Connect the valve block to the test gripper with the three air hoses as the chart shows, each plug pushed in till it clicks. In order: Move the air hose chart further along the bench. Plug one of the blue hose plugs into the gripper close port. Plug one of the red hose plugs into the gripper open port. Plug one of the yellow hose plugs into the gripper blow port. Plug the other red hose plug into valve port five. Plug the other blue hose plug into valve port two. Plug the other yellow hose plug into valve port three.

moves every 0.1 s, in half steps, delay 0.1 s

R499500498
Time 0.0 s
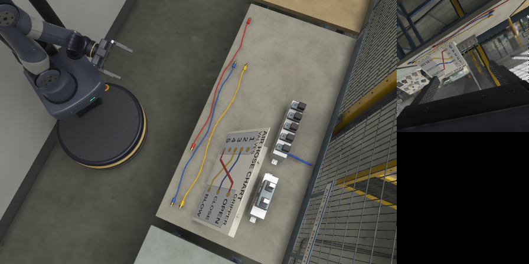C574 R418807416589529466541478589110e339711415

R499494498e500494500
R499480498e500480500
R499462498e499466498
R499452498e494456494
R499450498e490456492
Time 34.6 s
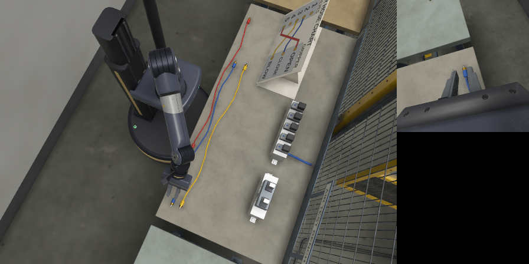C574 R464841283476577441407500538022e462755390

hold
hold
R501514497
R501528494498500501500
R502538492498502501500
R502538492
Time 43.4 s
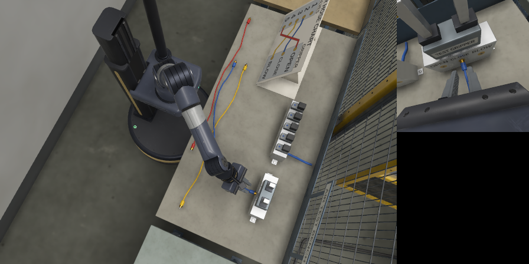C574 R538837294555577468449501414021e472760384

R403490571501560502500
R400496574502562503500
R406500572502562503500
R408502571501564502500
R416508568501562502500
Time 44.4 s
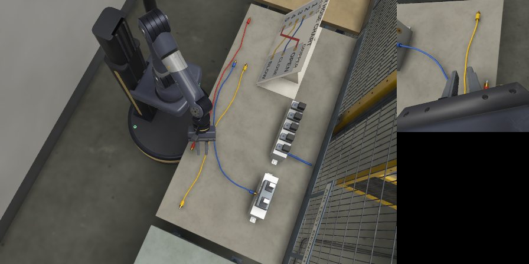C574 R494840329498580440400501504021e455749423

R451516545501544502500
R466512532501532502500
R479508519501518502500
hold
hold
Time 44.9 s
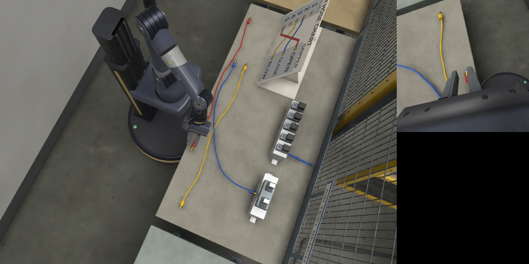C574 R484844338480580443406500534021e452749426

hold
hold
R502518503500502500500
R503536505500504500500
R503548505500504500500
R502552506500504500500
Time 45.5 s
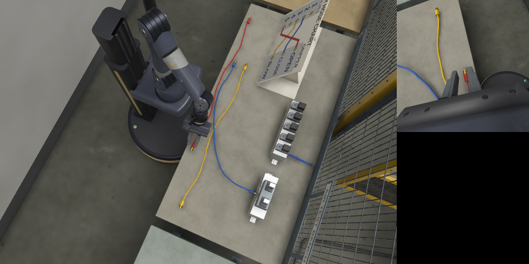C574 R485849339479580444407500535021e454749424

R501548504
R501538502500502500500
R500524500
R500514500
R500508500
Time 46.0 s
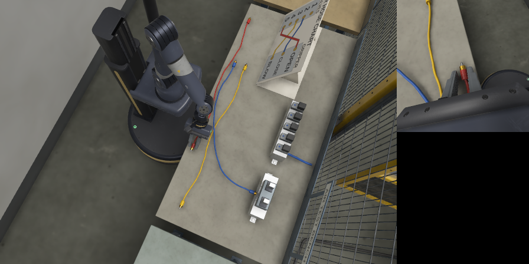C574 R485859340477580444407500537021e461749415

R500502500
hold
hold
R500500500500500500478
hold
hold
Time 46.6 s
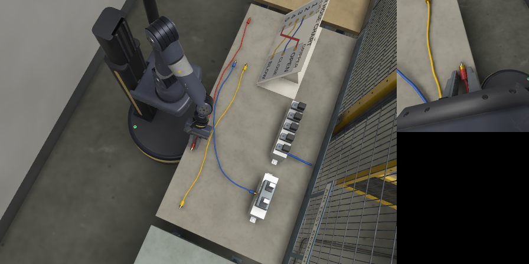C574 R485860340477580444407500537014e461749415

hold
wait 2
R499484498500496500500
R501464497500492500500
R508440494500484500500
R518428488500474500500
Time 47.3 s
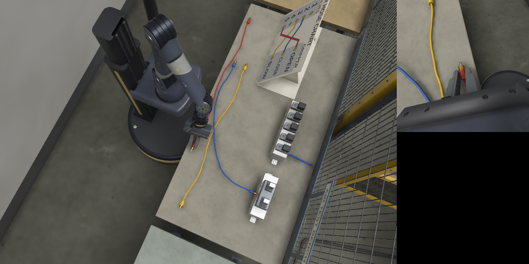C574 R485856340479580444406500535013e459749418

R539438472500456500500
R558458457502440499500
R567478453502434499500
R566490454500434500500
R565494457500438500500
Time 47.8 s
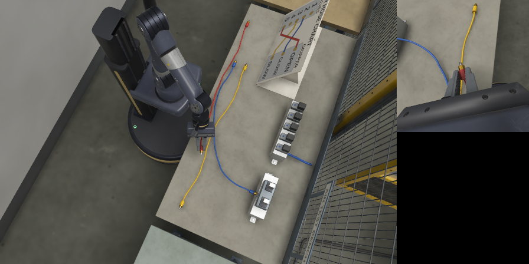C574 R498842331508580441401500486013e455749423

R560494460499444498500
R558494461499444498500
R563496461499442498500
R570498461499442498500
R583500455500440500500
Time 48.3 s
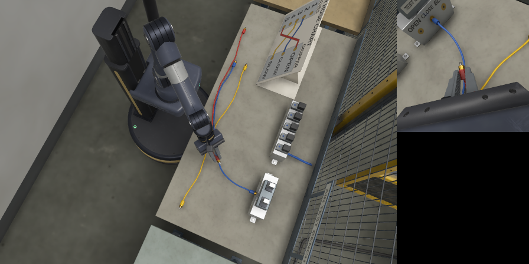C574 R513841321535580451418500442013e460750413

R594502450500438500500
R595506451499448498500
R584508461499462498500
R563506472500476500500
R544506480500484500500
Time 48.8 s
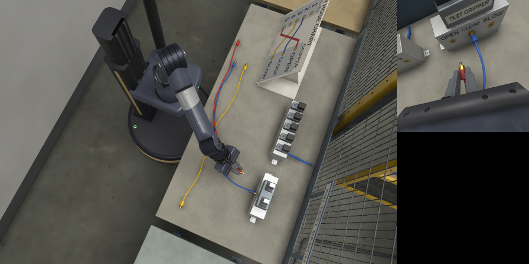C574 R538842307554580474456500410013e472757389

R521502491
hold
hold
hold
hold
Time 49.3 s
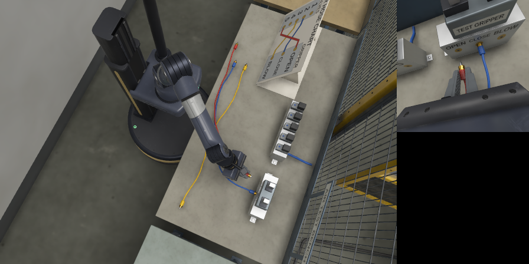C574 R542843306555580476460500408013e474758387

hold
R508510497
R516520494500498500500
R522526493
R523522492
R522514493499500498500
R519504492
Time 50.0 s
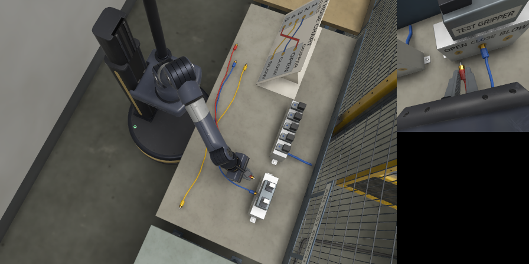C574 R547849304555580477461500408013e478762382

R516500494
R514498496
R513498494
R511498495
R512498497
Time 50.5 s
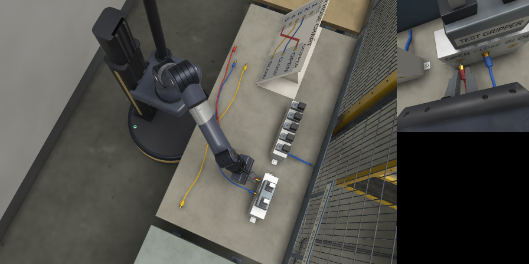C574 R551849302556580476461500408013e480763381

R514498496
R516498494
R517498493
R519498492
R522498493
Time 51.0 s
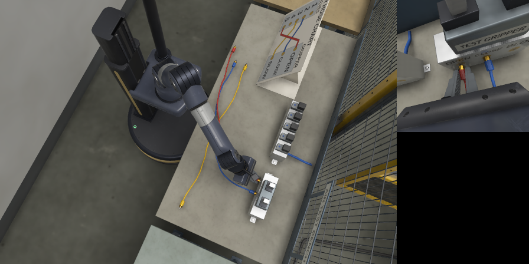C574 R553849301555581477461500408013e481764379

hold
R514498496
hold
hold
R508498497
R503498501
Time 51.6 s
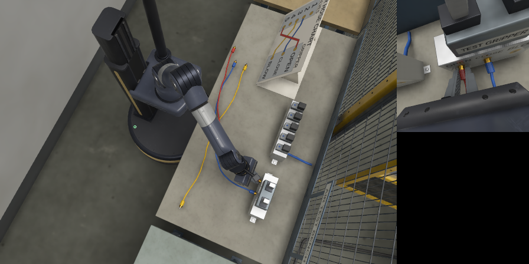C574 R554849301555580477461500408013e481765379

R499498503
R498498504
hold
R498498504
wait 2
R501498502
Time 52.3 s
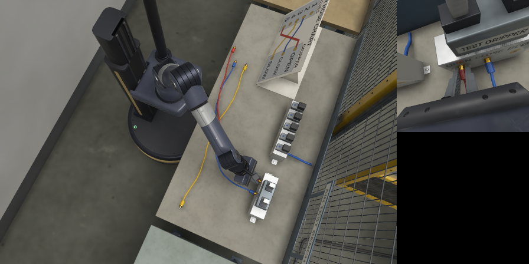C574 R554849301556579476461500408013e481764380

R504498499500500500510
R504498499500500500509
R504498499
hold
R497496502
R491484504
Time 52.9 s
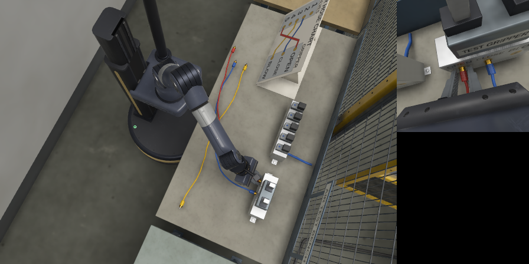C574 R555849301556580476461500408022e481764379

R481466508
R464448507500506500500
R445440503500514500500
R416456489500532500500
R391478474499550498500
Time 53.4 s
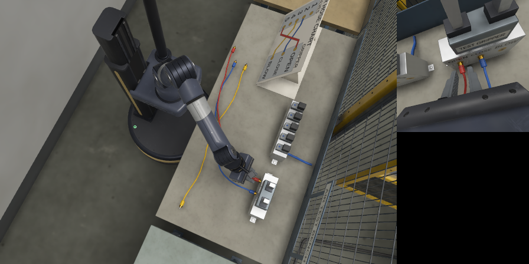C574 R545838301554579472454500411022e474758388

R380490467497560499500
R376494465497562499500
R377500464497564499500
R381504462498564501500
R384510459498564501500
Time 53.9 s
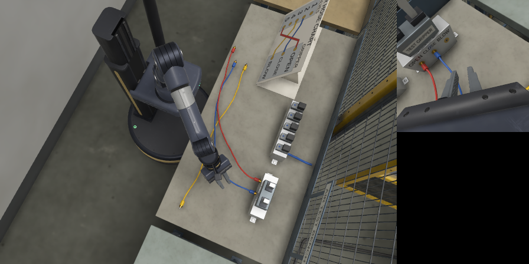C574 R513836292532578446414500449022e465754395

R387514457497566499500
R394520455497566499500
R401522456498564501500
R410522459497560502500
R422520466496552501500
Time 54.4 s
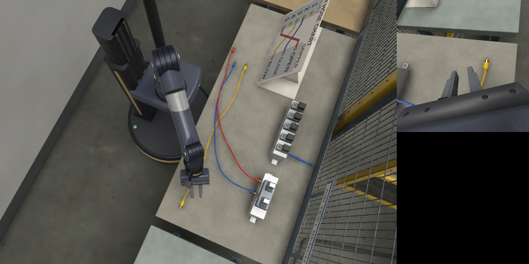C574 R487840282500578437400500500022e465755391

R439516473497540499500
R457512483498528501500
R477506491498516501500
hold
hold
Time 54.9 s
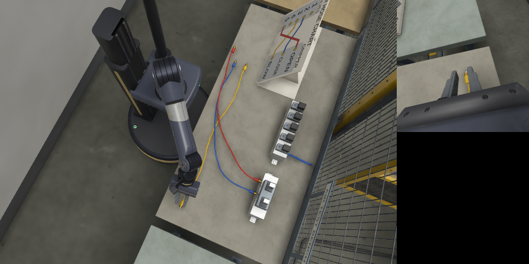C574 R473844275480576439405501532022e465758383

hold
R502516503501504502500
R503534505501510502500
R503546505501512502500
R502550506500512500500
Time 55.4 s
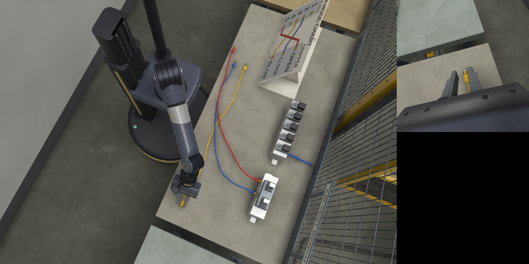C574 R473849276476576440407500537022e466760381

R502546506500508500500
R502536503
R501524502
R500514500
hold
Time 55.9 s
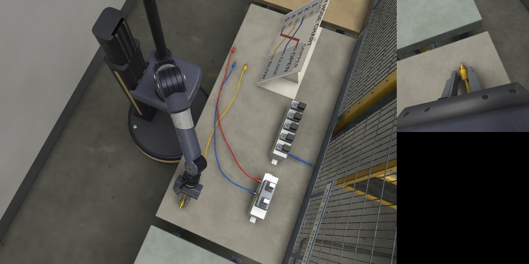C574 R473859277473576441409499541022e469763376

R498502501
R498500501500500500478
hold
hold
hold
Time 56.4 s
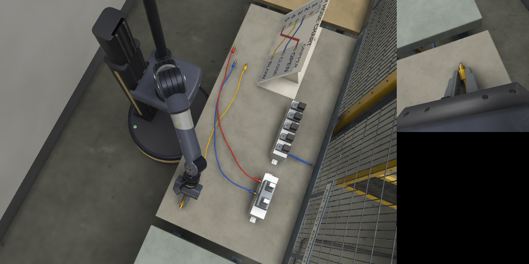C574 R473860276473576441409499541014e469763376

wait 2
R501482502500498500500
R503462501500494500500
R508440502500482500500
R519428504500470500500
R540440507502454499500
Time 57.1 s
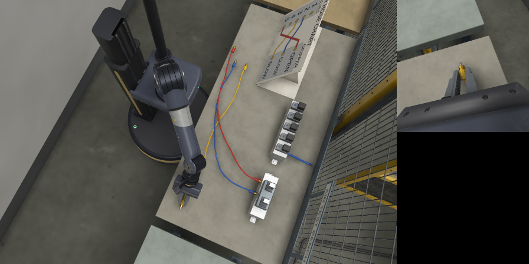C574 R474852276477576440406499535013e467761380

R558458507502440499500
R563476511502436499500
R562486514502436499500
R565492514500436500500
R568496515500434500500
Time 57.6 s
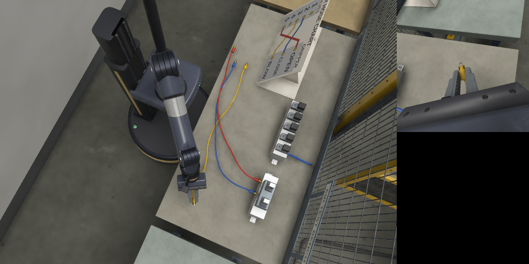C574 R488842279509577437401499484013e464756388

R572496515502434499500
R577496514502432499500
R587498512501430497500
R597500508501430497500
R599506497502440499500
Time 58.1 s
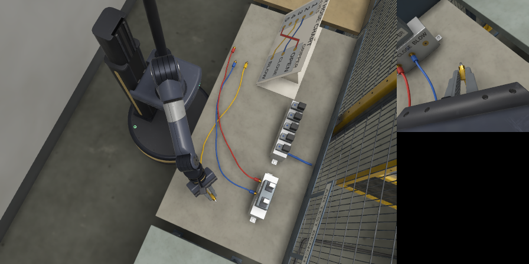C574 R511841283547577457433500426013e465760381

R596510489500456500500
R578510487500470500500
R554506491500480500500
R528502496500490500500
hold
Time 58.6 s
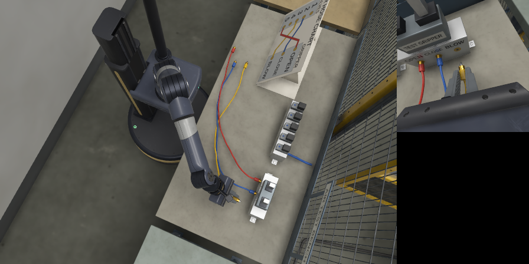C574 R531843280558578474459500409013e472767371

R501500502
hold
hold
R504506499
R511518495501500497500
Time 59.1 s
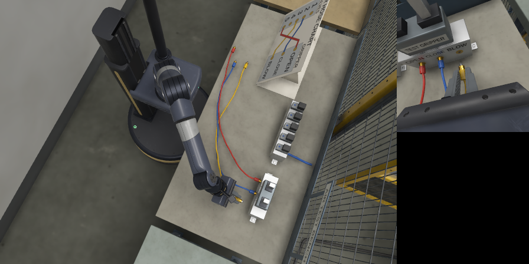C574 R532843280558577475460500408013e472768370

R517524493
R519524492499498498500
R521516491
R519508492499500498500
R516500494
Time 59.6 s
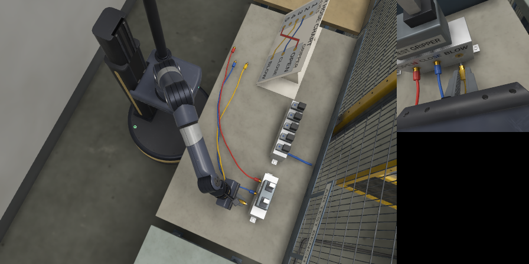C574 R538849277559577475461500408013e475772366

R516498494
R514498496
R512498497
R511498495
R514500496
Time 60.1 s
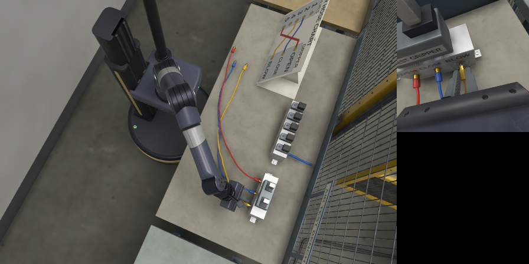C574 R541849276559576475461500408013e477773365

R516500494
R517500493
R519500492
R523500492
hold
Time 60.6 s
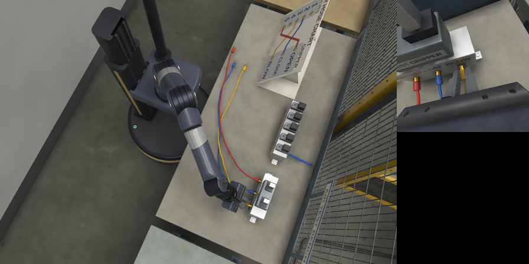C574 R543849275559577476461501408013e478775363

hold
R509500499
R503500501
R499500503
R496500505
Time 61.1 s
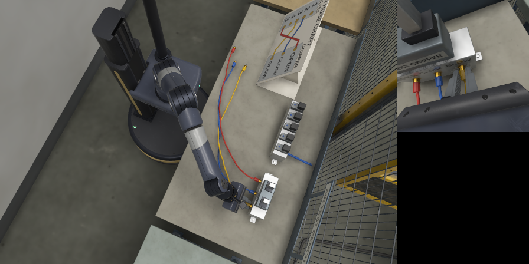C574 R543849275559577475461500408013e478775364

hold
hold
R501500502
R506500501501498502510
R506500501500500500509
hold
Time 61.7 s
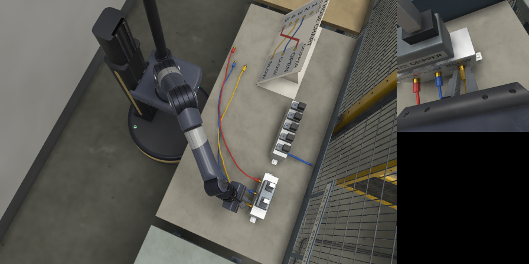C574 R543849275559576475461500408017e478775364

R498498501500500500500
R497494502
R491482504
R483466511
R474448527500496500500
